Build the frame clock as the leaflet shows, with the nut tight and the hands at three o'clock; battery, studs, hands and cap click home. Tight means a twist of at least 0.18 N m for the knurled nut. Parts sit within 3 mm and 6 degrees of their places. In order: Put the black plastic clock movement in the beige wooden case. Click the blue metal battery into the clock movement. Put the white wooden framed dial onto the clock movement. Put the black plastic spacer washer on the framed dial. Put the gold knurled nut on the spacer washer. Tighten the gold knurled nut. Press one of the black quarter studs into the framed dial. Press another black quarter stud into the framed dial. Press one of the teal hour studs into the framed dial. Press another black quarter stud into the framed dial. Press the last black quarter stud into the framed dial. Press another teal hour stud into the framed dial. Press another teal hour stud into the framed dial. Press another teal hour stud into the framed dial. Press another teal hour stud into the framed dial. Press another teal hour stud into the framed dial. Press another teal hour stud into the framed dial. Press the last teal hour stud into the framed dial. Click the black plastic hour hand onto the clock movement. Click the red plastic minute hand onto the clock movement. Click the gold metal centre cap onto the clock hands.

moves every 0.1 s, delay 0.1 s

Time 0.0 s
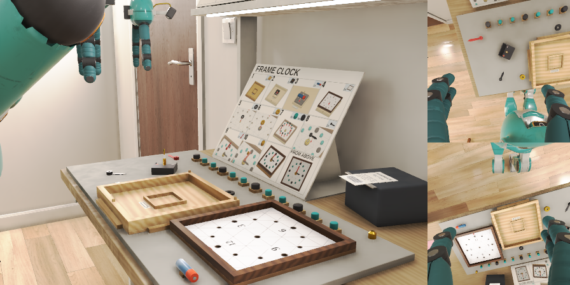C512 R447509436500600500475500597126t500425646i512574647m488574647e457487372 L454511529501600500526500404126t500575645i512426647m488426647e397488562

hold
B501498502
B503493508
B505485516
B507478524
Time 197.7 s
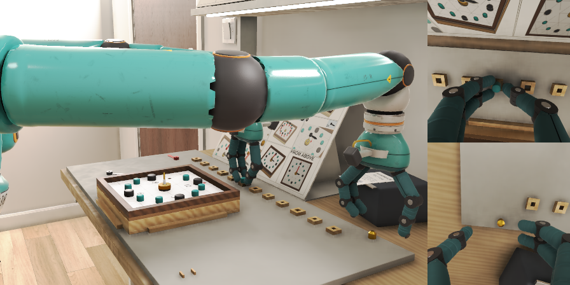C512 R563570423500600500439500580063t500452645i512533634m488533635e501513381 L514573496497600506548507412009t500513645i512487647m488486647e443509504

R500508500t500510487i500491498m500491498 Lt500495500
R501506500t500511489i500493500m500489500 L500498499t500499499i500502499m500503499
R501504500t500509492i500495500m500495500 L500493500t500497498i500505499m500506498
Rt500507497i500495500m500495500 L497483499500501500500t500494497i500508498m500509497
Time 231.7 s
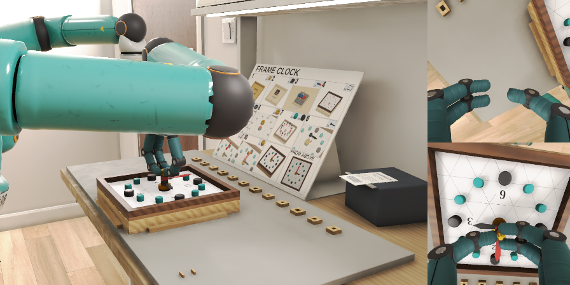C512 R473564466499600501440498580001t500489629i512508630m488507630e498518396 L449550522500600500489500401022t500520629i512481630m488481630e382494557

Rt500493501i500509501m500510501
Ri500508501m500508501
Ri500504500m500504500
Ri500501500m500501500
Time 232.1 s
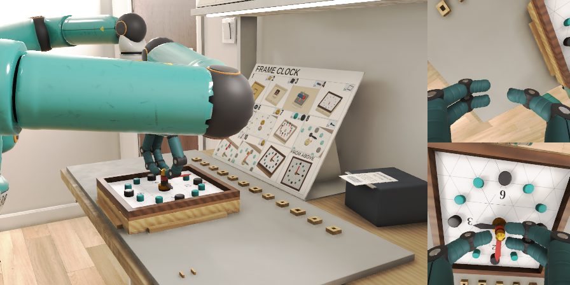C512 R473564466499600501440498580017t500482629i512517631m488517631e498518396 L449550522500600500489500401022t500520629i512481630m488481630e382494557

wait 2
R500499500
R500494500
R500488500499500499500
R498488503
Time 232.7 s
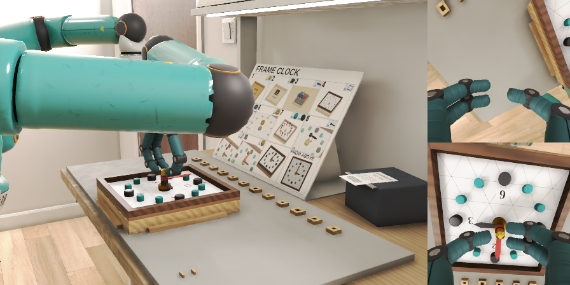C512 R473563466499600501440499580018t500482630i512517631m488517631e498518396 L449550522500600500489500401022t500520629i512481630m488481630e382494557

R495491506
R493495509499499500500
R491498511
R493500509
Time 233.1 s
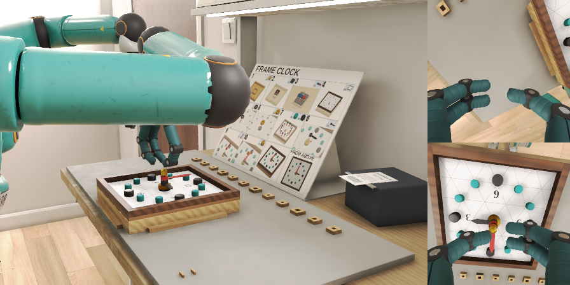C512 R471559468500600500440500580018t500482630i512517631m488517631e498515400 L449550522500600500489500401022t500520629i512481630m488481630e382494557

hold
hold
hold
hold
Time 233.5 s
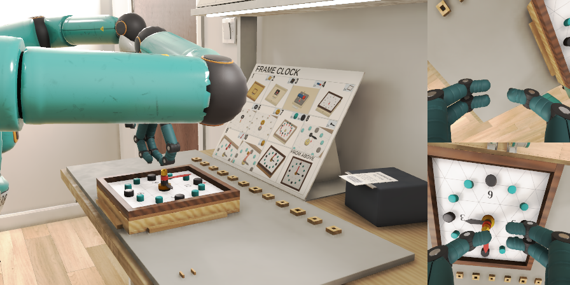C512 R469559471500600500439500580018t500482630i512517631m488517631e497515403 L449550522500600500489500401022t500520629i512481630m488481630e382494557

R499502500
R499504500
R499505500
R500506500
R500506500
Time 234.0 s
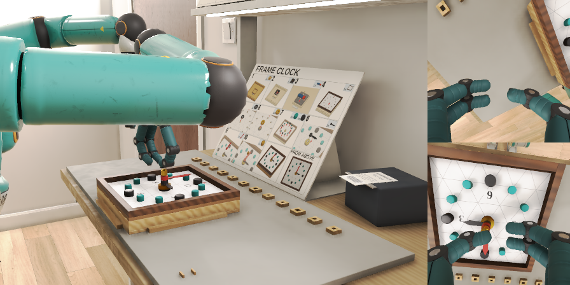C512 R469561471500600500439500580018t500482630i512517631m488517631e497516403 L449550522500600500489500401022t500520629i512481630m488481630e382494557

R500506500
R500506500
R500506500
Rt500499503
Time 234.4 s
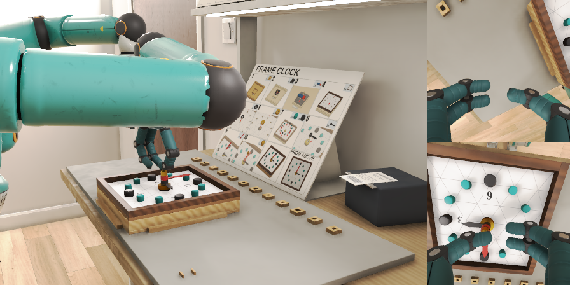C512 R469562471500600500439500580017t500483628i512517631m488517631e497516403 L449550522500600500489500401022t500520629i512481630m488481630e382494557

Rt500498503
Rt500498504
hold
Rt500497505
R500498500
R501490499e502488497
R507487489e506480486
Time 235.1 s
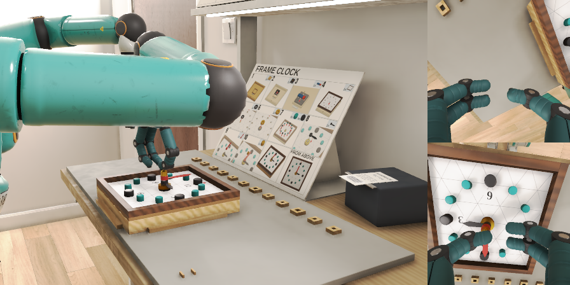C512 R469561471500600499439501580018t500482631i512517631m488517631e497516403 L449550523500600500489500401022t500520629i512481630m488481630e382494557

R514487478t500500499e510483472
R523491464t500501498e511491459
R530493454
R533494449
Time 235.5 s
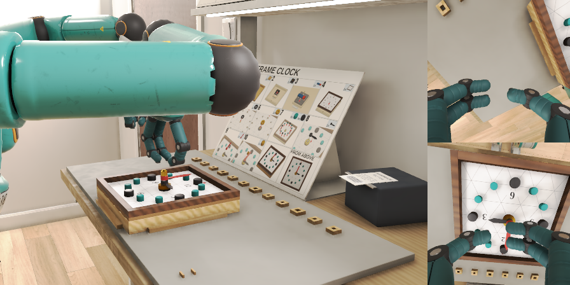C512 R477556459500600500440500580019t500481631i512517631m488517631e500510392 L449550523500600500489500401022t500520629i512481630m488481630e382494557

R533495448
R533494448t500500499
R533494448
R533495449
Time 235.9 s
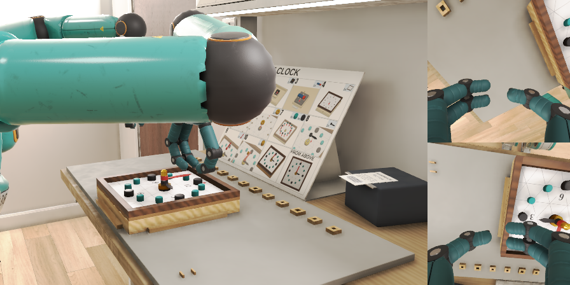C512 R491554436500600500439499580018t500482630i512517631m488517631e501508366 L449550523500600500489500401022t500520629i512481630m488481630e382494557

R532495451e486487450
R525496461e486486460
R517497473e489491473
R509498486e495497489
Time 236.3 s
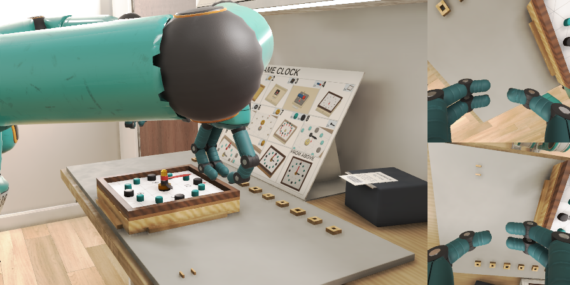C512 R502552419499600500439499580018t500482629i512517631m488517631e496503345 L449550522500600500489500401022t500520629i512481630m488481630e382494557

hold
R501500500
hold
hold
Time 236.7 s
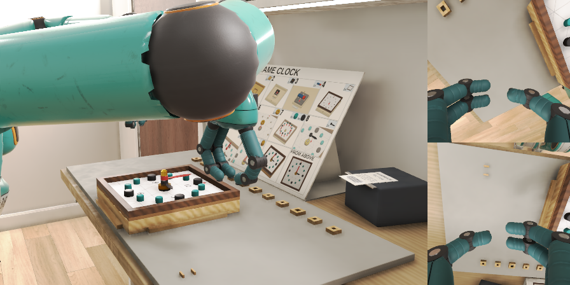C512 R504551415500600500439500580018t500482629i512517631m488517631e494502342 L449550523500600500489500401022t500520629i512481630m488481630e382494557

hold
hold
hold
hold
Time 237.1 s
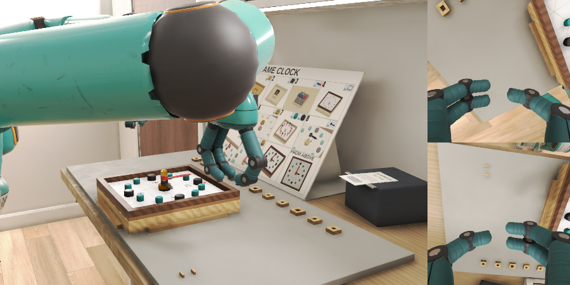C512 R504551415500600500440500580018t500482629i512517631m488517631e494502342 L449550523500600500489500401022t500520629i512481630m488481630e382494557

hold
hold
hold
hold
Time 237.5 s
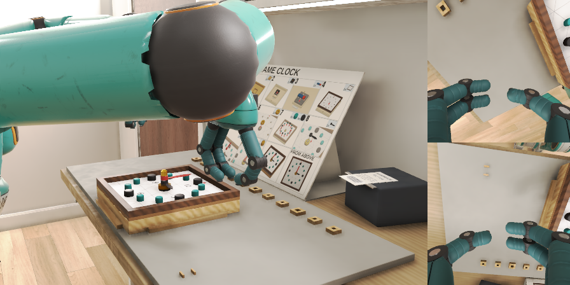C512 R504551415500600500440500580018t500482629i512517631m488517631e494502342 L449550523500600500489500401022t500520629i512481630m488481630e382494557

done
